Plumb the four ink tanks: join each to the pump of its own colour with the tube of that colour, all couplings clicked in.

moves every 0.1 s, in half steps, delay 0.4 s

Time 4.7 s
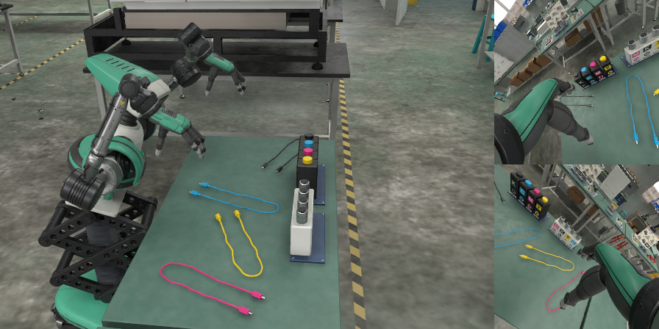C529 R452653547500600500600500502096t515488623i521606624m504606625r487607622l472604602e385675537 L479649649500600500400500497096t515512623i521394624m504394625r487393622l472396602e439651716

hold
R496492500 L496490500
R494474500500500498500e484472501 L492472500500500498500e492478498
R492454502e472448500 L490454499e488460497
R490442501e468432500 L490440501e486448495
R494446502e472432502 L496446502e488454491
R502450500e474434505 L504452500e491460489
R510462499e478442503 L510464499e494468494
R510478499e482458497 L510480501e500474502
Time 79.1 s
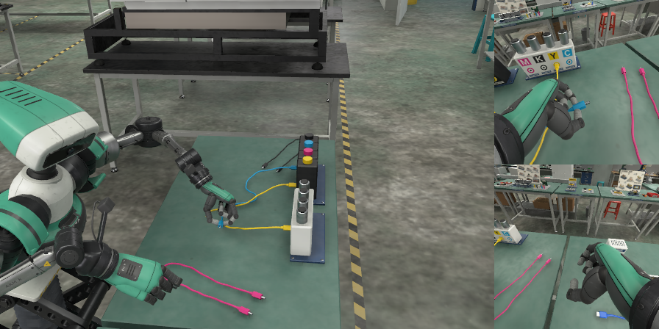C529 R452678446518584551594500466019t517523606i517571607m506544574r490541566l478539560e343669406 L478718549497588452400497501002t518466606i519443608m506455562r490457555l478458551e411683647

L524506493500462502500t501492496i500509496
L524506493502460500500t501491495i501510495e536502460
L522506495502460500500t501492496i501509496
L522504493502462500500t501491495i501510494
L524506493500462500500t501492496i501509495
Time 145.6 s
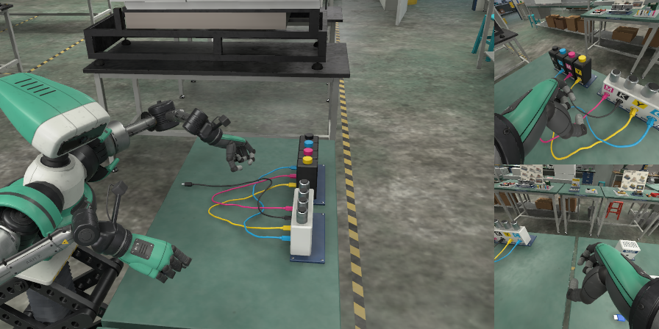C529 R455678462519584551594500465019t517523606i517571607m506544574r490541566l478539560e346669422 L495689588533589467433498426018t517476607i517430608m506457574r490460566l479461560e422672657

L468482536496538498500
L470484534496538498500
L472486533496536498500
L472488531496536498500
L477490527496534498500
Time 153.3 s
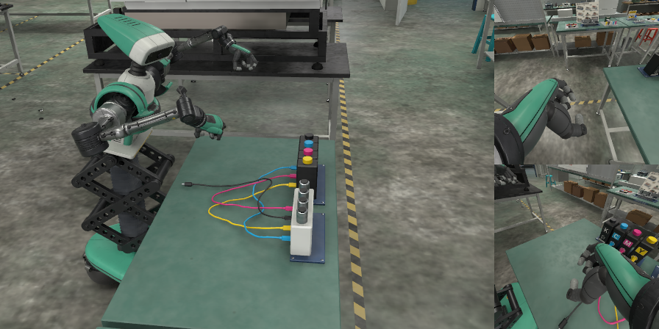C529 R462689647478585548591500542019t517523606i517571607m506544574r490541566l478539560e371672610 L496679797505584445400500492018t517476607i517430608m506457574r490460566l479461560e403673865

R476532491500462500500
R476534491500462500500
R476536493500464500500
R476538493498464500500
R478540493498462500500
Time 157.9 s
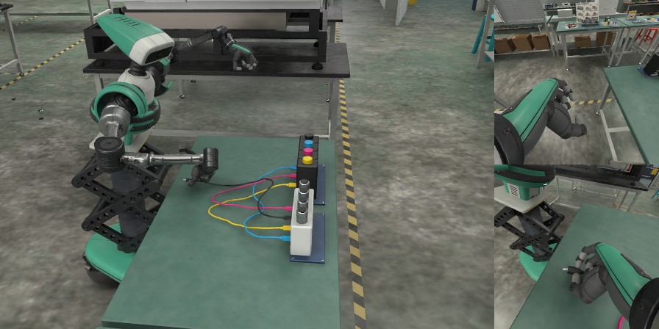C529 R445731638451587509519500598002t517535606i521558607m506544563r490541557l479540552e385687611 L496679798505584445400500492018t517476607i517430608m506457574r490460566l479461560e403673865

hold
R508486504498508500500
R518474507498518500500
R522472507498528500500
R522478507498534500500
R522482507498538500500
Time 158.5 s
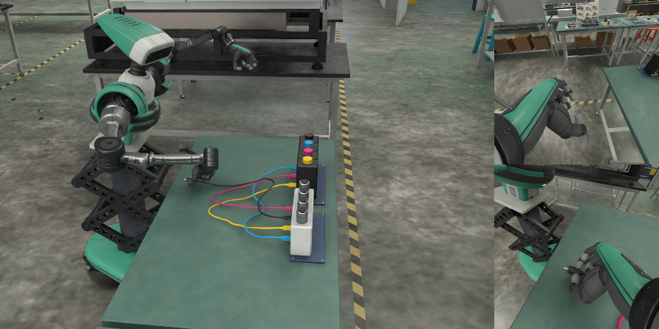C529 R445731638451586510519500598003t518534606i518558607m506545562r490543555l478542550e385687611 L496679797505584445400500492018t517476607i517430608m506457574r490460566l479461560e403673865

R522486509498540500500
R524486509498540500500
R526484509498540500500t501510494i502491496
R526486509498540500500t501510495i502492497
R526488509498540502500t500508495i501493497
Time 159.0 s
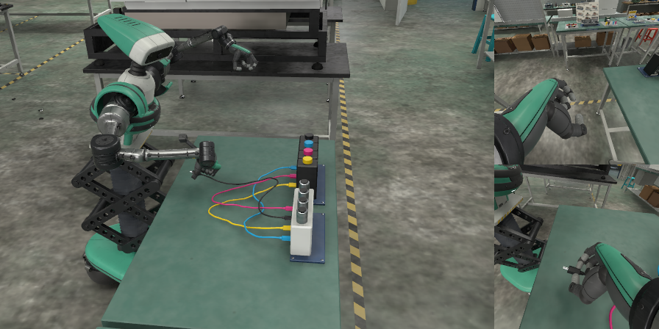C529 R451725641455587521546502589003t518534606i518558607m506545562r490543555l478542550e382684610 L496679797505584445400500492018t517476607i517430608m506457574r490460566l479461560e403673865

R527490512498538502500t501510494i501491496
R529490512498538500500t501509495i501492496
R529490512498540500500t501508496i501493497
R529492512498540500500t501509495i501492496
R529494514498540500500t501511494i501490495
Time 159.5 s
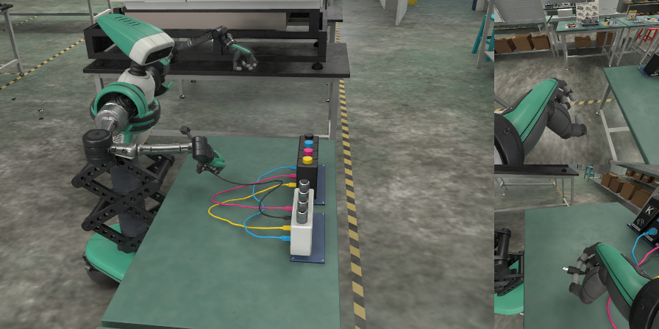C529 R458722644464587534574505567003t517534606i519558607m506545562r490543555l478542550e377678610 L496679797505584445400500492018t517476607i517430608m506457574r490460566l479461560e403673865

R531494514500538502500t502513493i502489494
R531492512500538502500t502515492i502487493
R533494512498540502500t502514492i502488493
R533494514498540502500t502509495i499493496
R533496516500540502500
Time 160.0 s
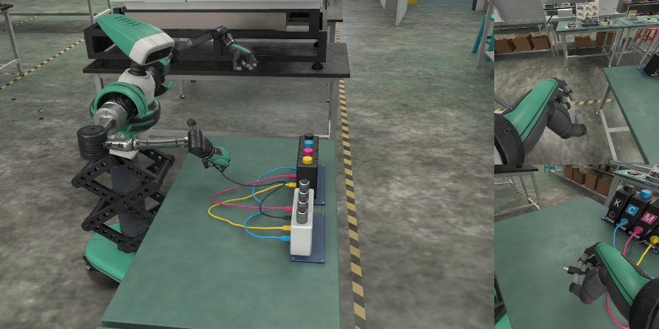C529 R467720647477587543593507536003t517534606i519558607m506545562r490543555l478542550e373675610 L496679797505584445400500492018t517476607i517430608m506457574r490460566l479461560e403673865

R535498514500540502500t503508496i497494497
R535498514498540502500
R535498516498538502500t502509495i501492496
R535498514500540500500t501511494i501490495
R535500516500540502500t501509495i501492496
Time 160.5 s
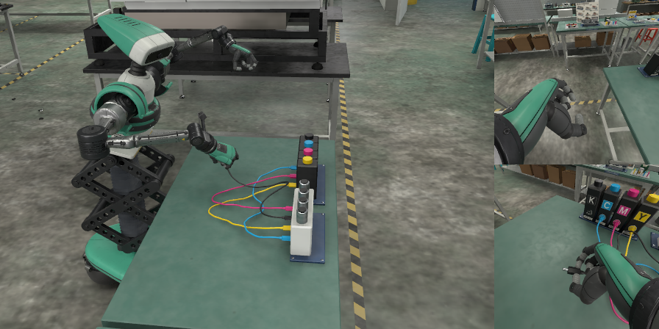C529 R476719651491587549600509502002t517534606i520558607m506545562r490543555l478542550e373675610 L496679797505584445400500492018t517476607i517430608m506457574r490460566l479461560e403673865

R535500516500540502500
R535500514500540502500t502511494i502490495
R535500514500540502500t501510495i501491496
R535502514500540502500t501511494i501490495e551532511
R535502514500540502500t501509495i501492496e553530513
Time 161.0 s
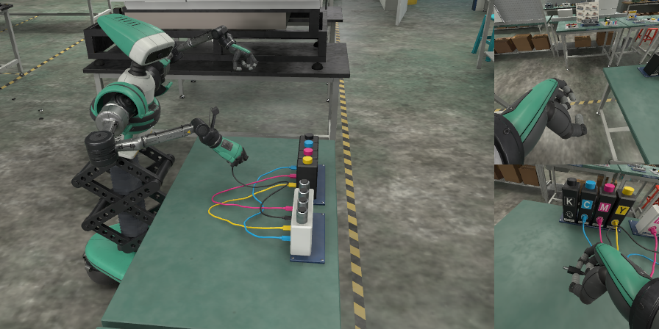C529 R486719655506587548594511467002t518534606i519558607m506545562r490543555l478542550e379680610 L496679797505584445400500492018t517476607i517430608m506457574r490460566l479461560e403673865

R535502514500540502500t501508496i501493497
R535504516502540502500t502510495i502491496
R535506514502538502500t501512494i502489495
R535506514502538502500t502514492i503488493
R533506514500540502500t502515491i503486492
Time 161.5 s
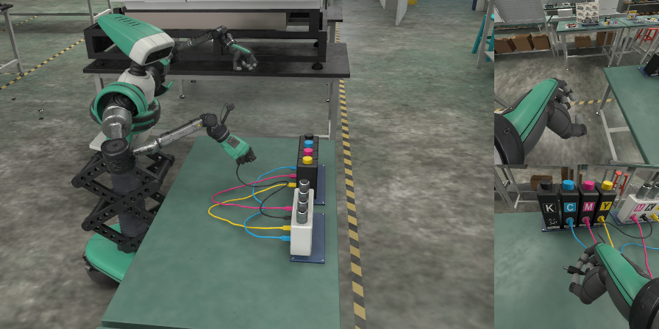C529 R496719658522587543576513436002t517534606i518558607m506545562r490543555l478542550e391689612 L496679797505584446400500492018t517476607i517430608m506457574r490460566l479461560e403673865

R533508514500540502500t502511494i500490494
R533508512500540502500t502509496i496493497
R533508512502538502500t502507497i499493497
R532506510502538502500
R530508510502540502500t502508496i501493496e552504541
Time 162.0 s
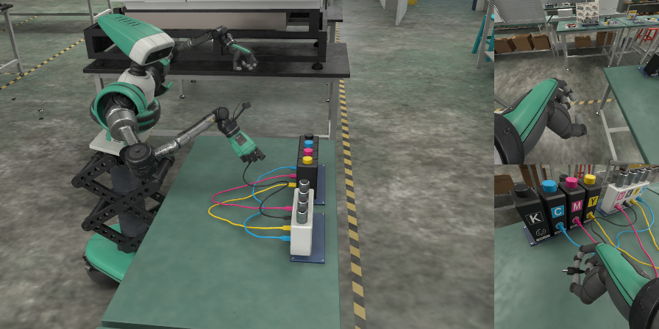C529 R506720661534587535548515414002t516535605i522557607m506545562r490543555l478542550e407697619 L496679797505584446400500492018t517476607i517430608m506457574r490460566l479461560e403673865

R530508508502540500500
R530508508502540500500
R530508508502538500500
R528506508500536500500t501509495i501492496
R516504505500524500500t501508496i501493497
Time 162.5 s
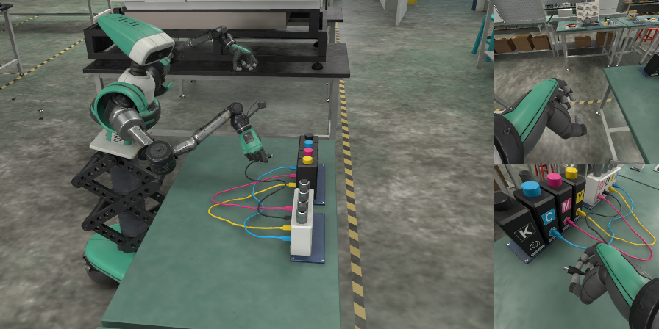C529 R515723664543587523515518403003t517534606i519558607m506545562r490543555l478542550e422701630 L496679797505584446400500492018t517476607i517430608m506457574r490460566l479461560e403673865

hold
hold
Ri501493496
hold
R504500500
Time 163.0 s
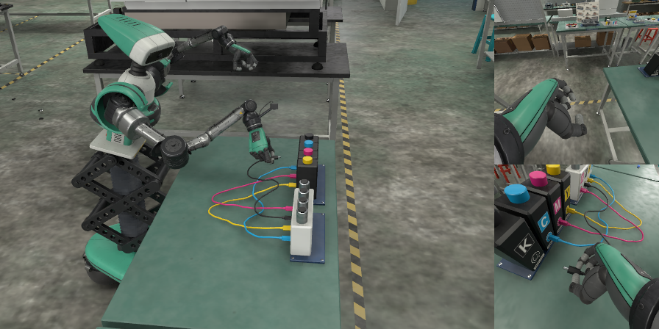C529 R521724665547587511487519403003t517534606i518558607m506545562r490543555l478542550e432701641 L496679798505584445400500492018t517476607i517430608m506457574r490460566l479461560e403674865

R518502499t501506497i501494497
R530504498500502500500i501495497
R530504498t501505498i501495498
R522502499
R512500499i501496498
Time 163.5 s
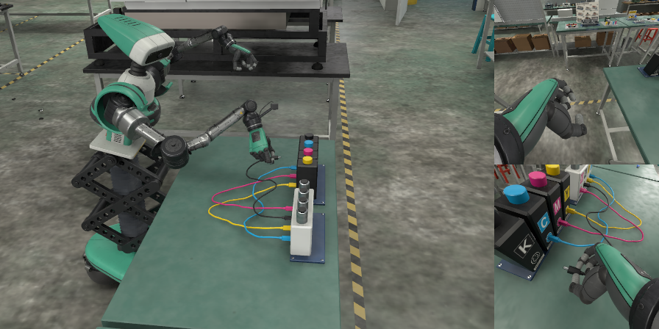C529 R522724665548587511487519403003t517534606i518558607m506545562r490543555l478542550e432701642 L496679797505584445400500492018t517476607i517430608m506457574r490460566l479461560e403674865

hold
Rt501505498
R500500500
hold
hold
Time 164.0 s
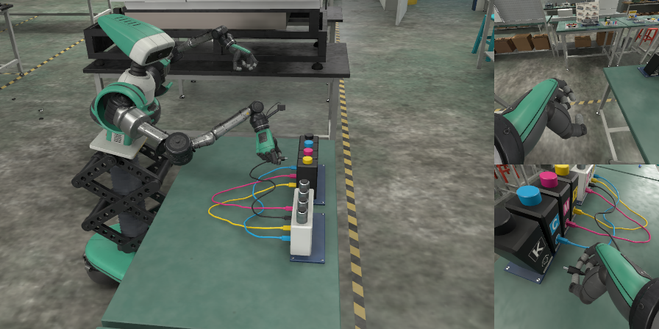C529 R528725664547587510486519403003t517534606i519558607m506545562r490543555l478542550e436700646 L496679798505584445400500492018t517476607i517430608m506457574r490460566l479461560e403674865

hold
R516502497500502502500
R532504492502504506500t500504498
R538504492
R534500494500502504500t501506497i501495498
R524498495t501507496i501494497
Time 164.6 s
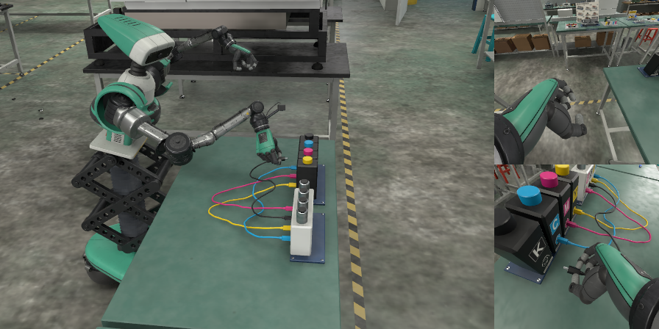C529 R528725664548587510486519403003t518534607i519558607m506545562r490543555l478542550e436700646 L496679797505584445400500492018t517476607i517430608m506457574r490460566l479461560e403674865

R516496499t501508496i501493497
R510500499t501507497i501494498
R510498501t500504498i500496499
R508498498t501504498
R508498500i500496498
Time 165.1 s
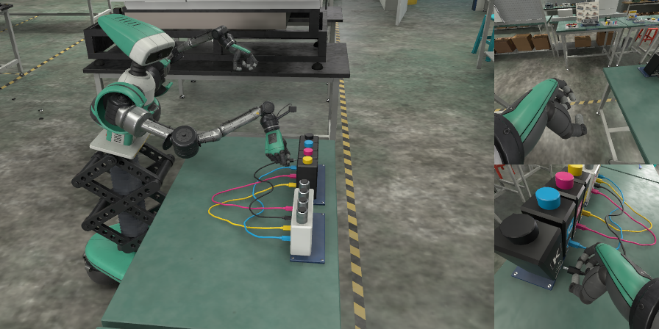C529 R536726663544589510483519403003t517534606i519558607m506545562r490543555l478542550e441696653 L496679798505584445400500492018t517476607i517430608m506457574r490460566l479461560e403674865

R506500500
R506498500
Rt501505497i501495497
R504500500t501506497i501494497
Rt501507497i501493497
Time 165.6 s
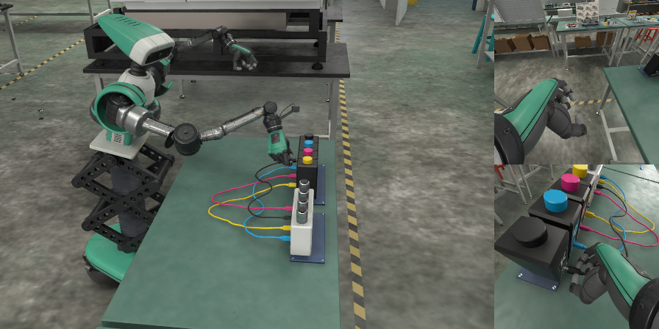C529 R538726662544589510483519403003t517534606i518558608m506545562r490543555l478542550e442695655 L496679797505584445400500492018t517476607i517430608m506457574r490460566l479461560e403674865

Rt502508496i502492496
Rt502509496i502491496
Rt502512494i502489494l500500501
R504496502502504504500t503517491i503484490r500500501
R508494502502508508500t503517490
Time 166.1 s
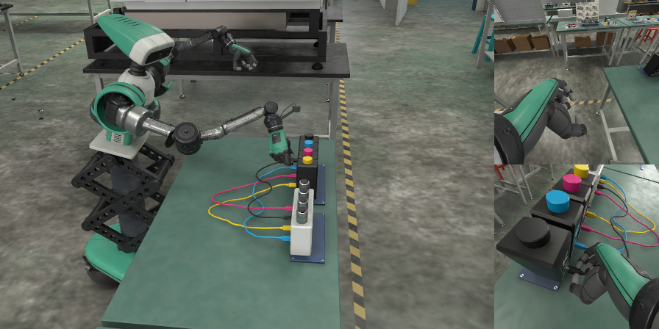C529 R539726662544589510483519403003t517534606i518558607m506545562r490543555l478542550e443695656 L496679797505584445400500492018t517476607i517430608m506457574r490460566l479461560e403674865

R512494503502510508500t503518490i504483490
R516494503502508506500r500500499
R518496501500508504500
R518498501500506502500
R516498501
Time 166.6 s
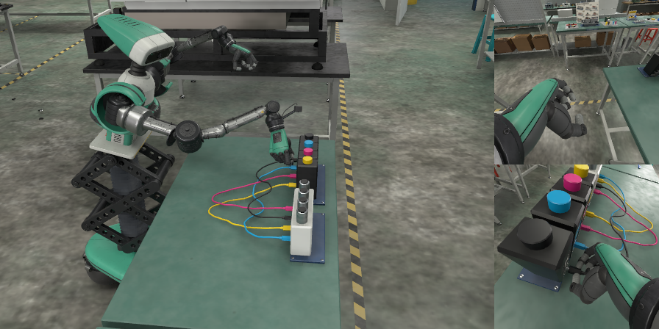C529 R539726662542590509480519404002t516535605i518558607m506545562r490543556l478542551e444693659 L496679797505584445400500492018t517476607i517430608m506457574r490460566l479461560e403674865

hold
R508498498500496498500
R506498500500494498500
R506498500500494498500
R506498500
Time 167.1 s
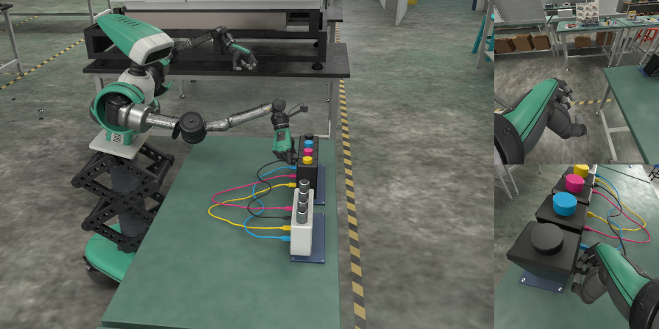C529 R542726663539592507473519406000t514536605i518558607m506545562r490543556l478542551e447689666 L495679797505584445400501492018t517476607i517430608m506457574r490460566l479461560e403674865

hold
hold
Rt503509496i502490495
R506498500t499500500i500499500
Rt500499500i500501500
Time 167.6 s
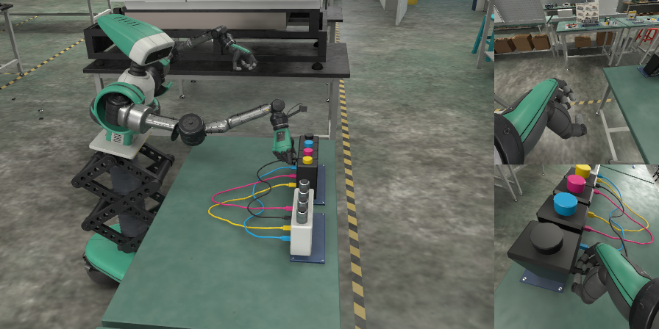C529 R542726663540591508476519405000t514536605i518558607m506545562r490543556l478542551e447690664 L495679797505584445400500492018t517476607i517430608m506457574r490460566l479461560e403674865

Rt500498500i500501500
Rt501497501i500501499
Rt501497500i500502499
Rt501491500i499509499m500499504r500498504l501498502
Rt502491501i499511500m500499506l500499502
Ri499507501m500500507r500498507l501498505
Rt502498501m500500506
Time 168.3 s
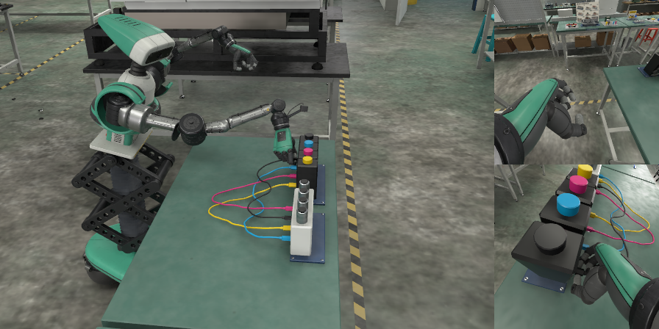C529 R543726663540591508476519405005t514533606i518561607m506545562r490543556l478542551e447690664 L496679798505584445400500492018t517476607i517430608m506457574r490460566l479461560e403674865

R498500500i500499500m500500505r500500504
Rm500499504r500500502l500500502
R498498500m500500502r500500502
R498494498m500500502l500500502
R496484498r500500502
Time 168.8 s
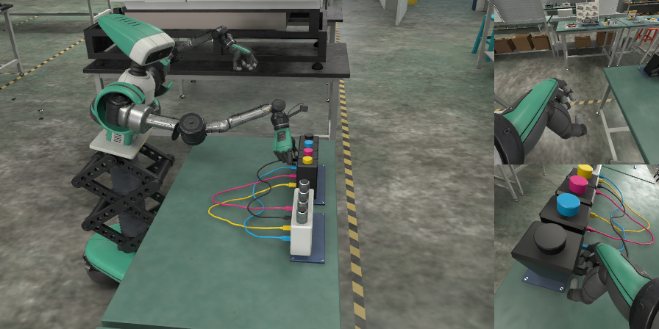C529 R542726663540591508476519405019t516524607i517571608m506544571r490541563l479539556e447690664 L496679797505584445400500492018t517476607i517430608m506457574r490460566l479461560e403674865

R494472500l501500502e500484492
R490462501
R482454501
R468448502
R450442499
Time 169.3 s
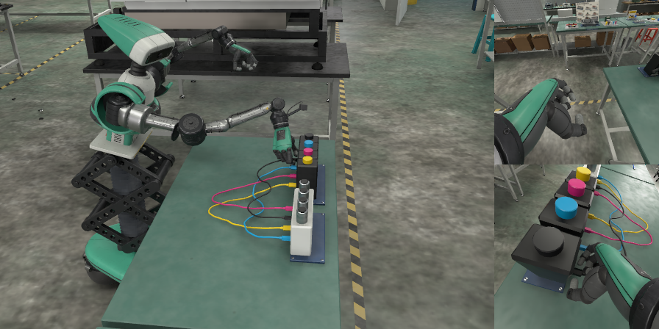C529 R542723662540591509476519405018t517524607i517570607m506543574r490541566l478539559e447690664 L496679797505584445400500492018t517476607i517430608m506457574r490460566l479461560e403674865

R440442497498492500500
R438446495496478498500
R440450491496466498500
R441456489496462498500e454502425
R441460489496462498500
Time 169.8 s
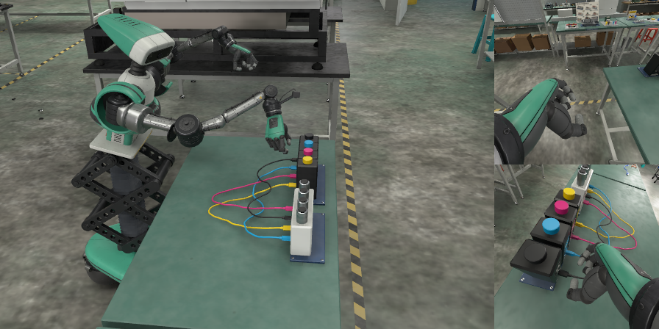C529 R533710663540591508477519405018t517524607i517570607m506543574r490541566l479539560e445688657 L496679798505584445400500492018t517476607i517430608m506457574r490460566l479461560e403673865

R441460489494462496500
R441460487496462496500
R443462485496462496500
R443466483496462494500
R445470483498462494500
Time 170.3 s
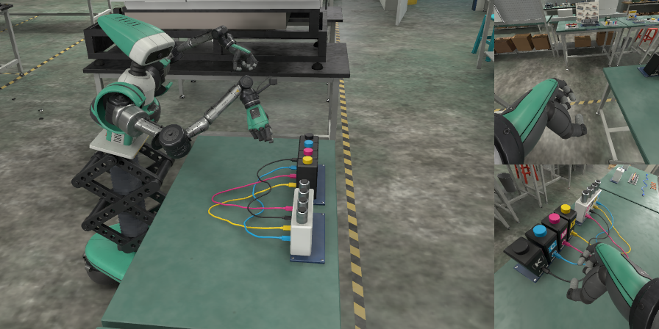C529 R518698661540590516507515401018t517524607i517570607m506543574r490541566l479539560e434689639 L496679797505584445400500492018t517476607i517430608m506457574r490460566l479461560e403673865

R447474483498462494500
R449476485498462494500e426488454
R449478487500462494500
R451478487500462494500
R453480485500462494500
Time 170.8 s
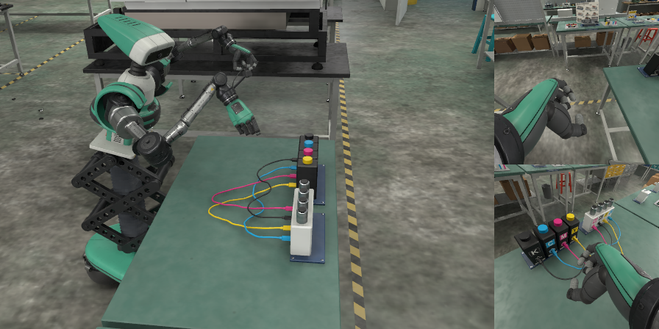C529 R503689657538589527540510409018t517524607i517570607m506543574r490541566l479539560e419689624 L496679797505584445400500492018t517476607i517430608m506457574r490460566l479461560e403673865

R455480486500462494500
R455482486500462494500
R457484488502462494500
R461486488502462494500
R464486490502462492500
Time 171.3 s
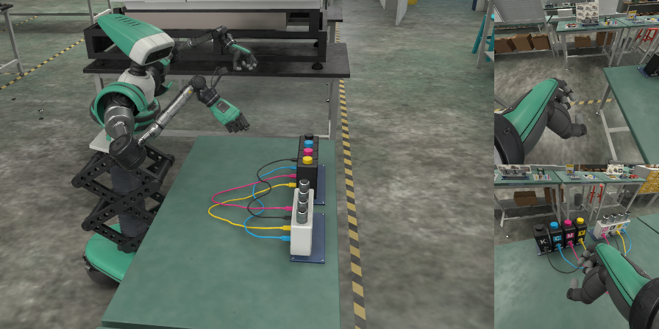C529 R490684654532587538569506428018t517524607i517570607m506543574r490541566l479539560e398686614 L496679797505584445400500492018t517476607i517430608m506457574r490460566l479461560e403673865

R470488490504466494500
R476488491504470494500
R484492491504480496500
R492496494502490498500
R498500498
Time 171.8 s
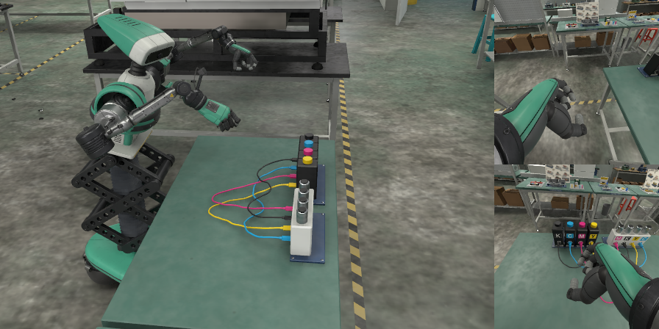C529 R479680652522585548590501456018t517524607i517570607m506543574r490541566l479539560e374674610 L496679797505584445400500492018t517476607i517430608m506457574r490460566l479461560e403673865

hold
hold
hold
hold
hold
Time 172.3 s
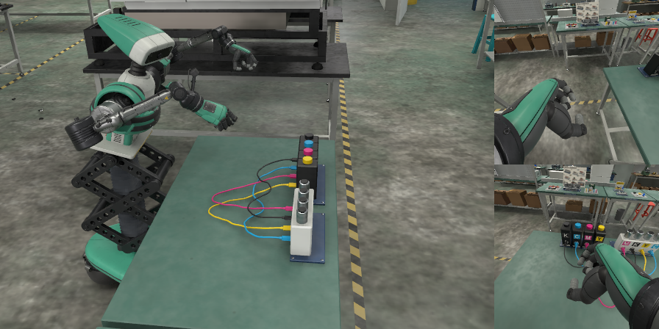C529 R476679651518584552594500467018t517524607i517570607m506543574r490541566l479539560e366667611 L496679797505584445400500492018t517476607i517430608m506457574r490460566l479461560e403673865

hold
hold
hold
hold
hold
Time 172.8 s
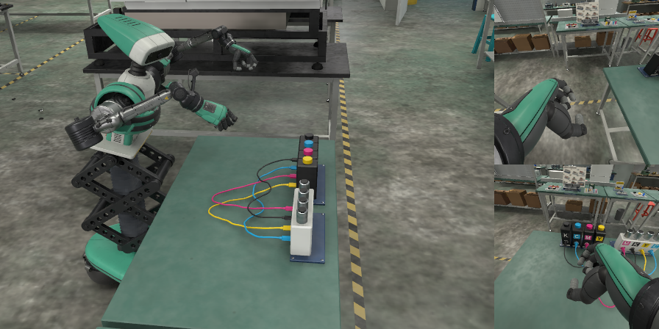C529 R476679651518584552594500467018t517524607i517570607m506543574r490541566l479539560e366667611 L496679797505584445400500492018t517476607i517430608m506457574r490460566l479461560e403673865

hold
hold
hold
hold
hold
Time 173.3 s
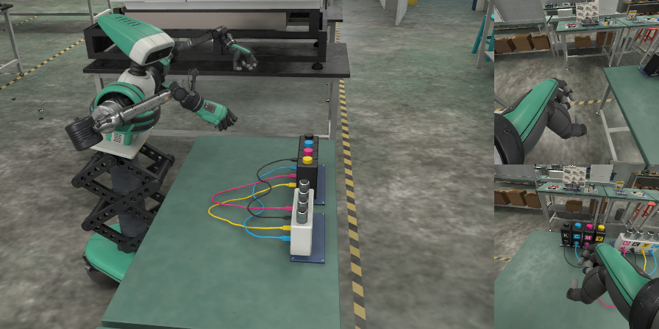C529 R476679651518584552594500467018t517524607i517570607m506543574r490541566l479539560e366667611 L496679797505584445400500492018t517476607i517430608m506457574r490460566l479461560e403673865

done
